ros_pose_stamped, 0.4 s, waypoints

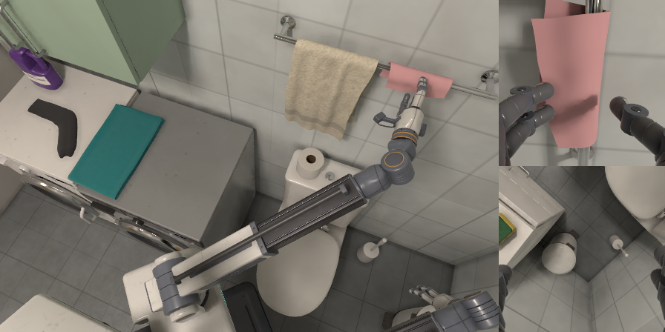R 683 -170 1146, 0 0 -100, 0 100 0, 126, tips 0 -75 146, 12 74 147, -12 74 147. L 828 343 1468, 70 71 -4, 3 2 100, 51, tips 0 35 146, 12 -33 147, -12 -33 147. Camera 221 -28 2214, 14 41 -90, 92 -38 -3
right_pose: {position: {x: 0.6832, y: -0.1704, z: 1.1463}, orientation: {x: 0.000, y: -1.000, z: 0.000, w: 0.001}}
right_gripper: {position: 0.1261}
right_thumb: {thumb_x: 0.0000, thumb_y: -0.0749, thumb_z: 0.1456}
right_index: {index_x: 0.0115, index_y: 0.0736, index_z: 0.1467}
right_middle: {middle_x: -0.0115, middle_y: 0.0736, middle_z: 0.1467}
left_pose: {position: {x: 0.8283, y: 0.3430, z: 1.4680}, orientation: {x: 0.275, y: 0.665, z: 0.642, w: 0.264}}
left_gripper: {position: 0.0509}
left_thumb: {thumb_x: 0.0000, thumb_y: 0.0349, thumb_z: 0.1457}
left_index: {index_x: 0.0115, index_y: -0.0331, index_z: 0.1469}
left_middle: {middle_x: -0.0115, middle_y: -0.0331, middle_z: 0.1467}

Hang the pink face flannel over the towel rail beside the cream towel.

right_pose: {position: {x: 0.6834, y: -0.1704, z: 1.1462}, orientation: {x: 0.000, y: -1.000, z: 0.000, w: 0.000}}
left_pose: {position: {x: 0.7829, y: 0.2971, z: 1.4620}, orientation: {x: 0.275, y: 0.665, z: 0.642, w: 0.264}}
left_gripper: {position: 0.0693}
left_thumb: {thumb_x: 0.0000, thumb_y: 0.0445, thumb_z: 0.1456}
left_index: {index_x: 0.0115, index_y: -0.0420, index_z: 0.1467}
left_middle: {middle_x: -0.0115, middle_y: -0.0430, middle_z: 0.1465}
